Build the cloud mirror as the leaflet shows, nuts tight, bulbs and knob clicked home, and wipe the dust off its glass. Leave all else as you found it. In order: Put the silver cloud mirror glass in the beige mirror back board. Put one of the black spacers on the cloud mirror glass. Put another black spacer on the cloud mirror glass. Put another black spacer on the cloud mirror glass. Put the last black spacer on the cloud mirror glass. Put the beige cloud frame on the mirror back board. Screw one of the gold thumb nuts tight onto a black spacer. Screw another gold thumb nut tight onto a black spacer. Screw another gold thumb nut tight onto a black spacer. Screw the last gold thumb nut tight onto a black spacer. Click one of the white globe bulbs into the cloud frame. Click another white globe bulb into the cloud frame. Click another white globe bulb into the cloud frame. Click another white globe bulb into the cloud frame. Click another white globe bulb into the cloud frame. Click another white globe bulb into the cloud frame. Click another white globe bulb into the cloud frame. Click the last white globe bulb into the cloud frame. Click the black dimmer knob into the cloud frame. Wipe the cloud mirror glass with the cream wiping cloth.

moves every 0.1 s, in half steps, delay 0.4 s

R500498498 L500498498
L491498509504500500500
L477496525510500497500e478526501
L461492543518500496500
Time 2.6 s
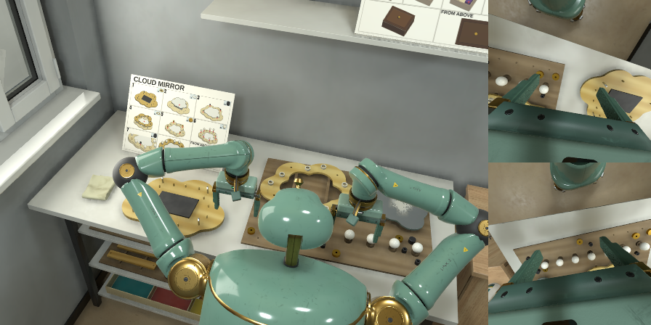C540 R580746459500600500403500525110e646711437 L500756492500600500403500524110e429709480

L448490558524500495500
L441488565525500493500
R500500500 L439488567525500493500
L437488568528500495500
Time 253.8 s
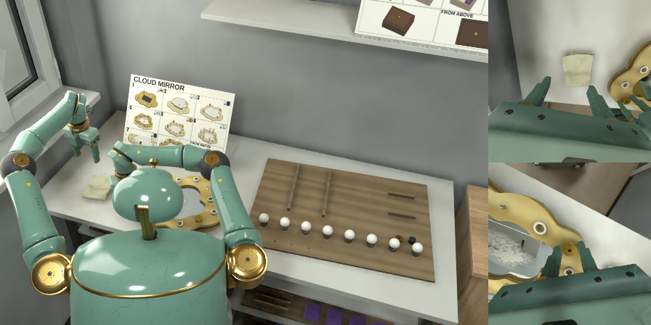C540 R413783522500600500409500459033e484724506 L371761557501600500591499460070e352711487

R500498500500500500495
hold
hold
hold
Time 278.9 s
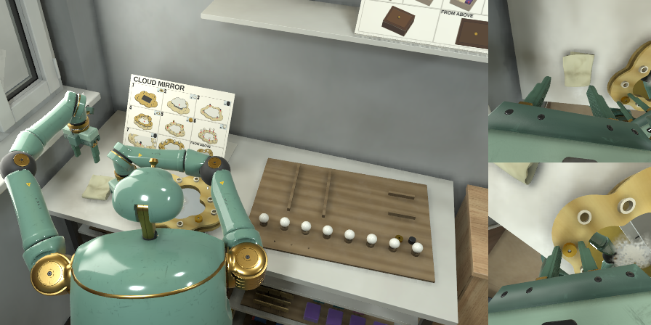C540 R413784522500600500570500571033e484731508 L371761557501600500591499460070e352711487

R500498498500396500500
R500498498500396500500
R500498498500408500500
R500498498500430500500
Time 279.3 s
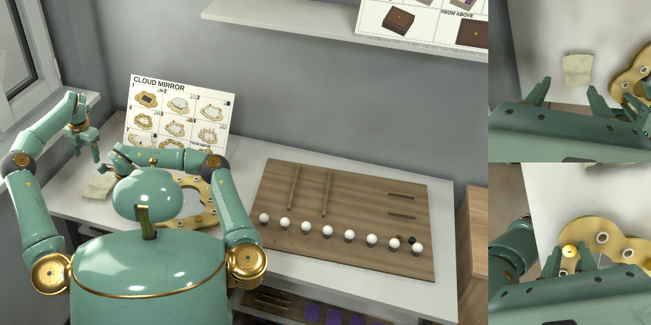C540 R413784522501600500499500600033e484728508 L371761557501600500591499460070e352711487

R502498498500456500500
R502498498500480500500
hold
R500498500
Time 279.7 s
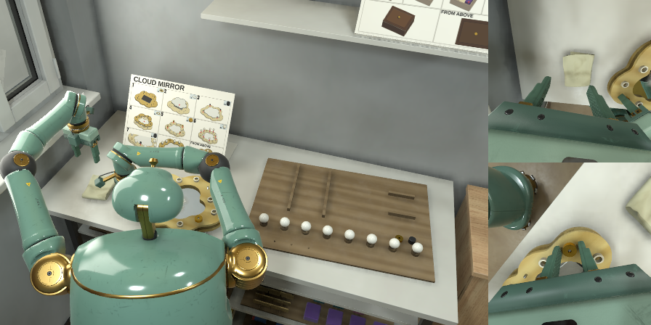C540 R413784522501600500431500572033e483726507 L371761557501600500591499460070e352711487

R500498500500502500495
hold
hold
hold
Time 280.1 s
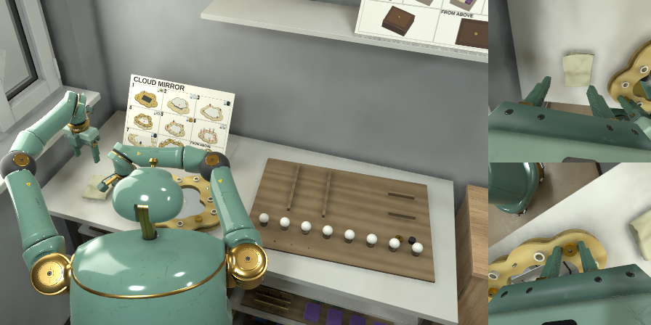C540 R413784522501600500417500556033e483725507 L371761557501600500591499460070e352711487

R500500498500500500472
hold
hold
hold
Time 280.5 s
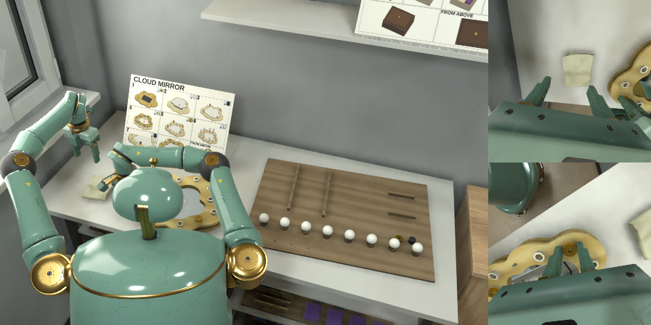C540 R413784522501600500418501557028e483725507 L371761557501600500591499460070e352711487

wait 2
R500500498500512500500
R500500498500532500500e502510504
R500500498500558500500
R500500498500584500500
R500500498500598500500
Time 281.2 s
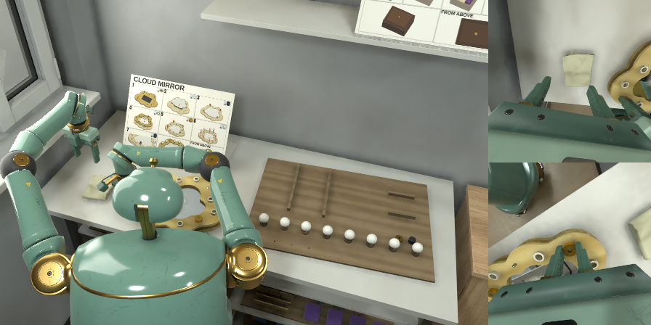C540 R413784522501600500418500557023e483725507 L371761557501600500591499460070e352711487

R500500498500602500500
R500500498500604500500
R500500498502604500500
R500500498502602500500e500516504
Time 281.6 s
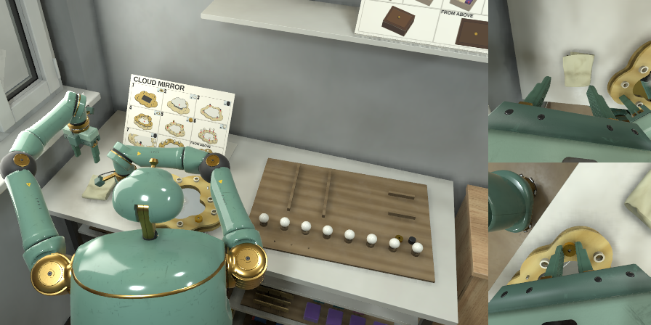C540 R413784522501600500448500586023e484727507 L371761557501600500591499460070e352711487

R500500498500602500500
R500500498500604500500
R500500498500604500500
R500500498500604500500
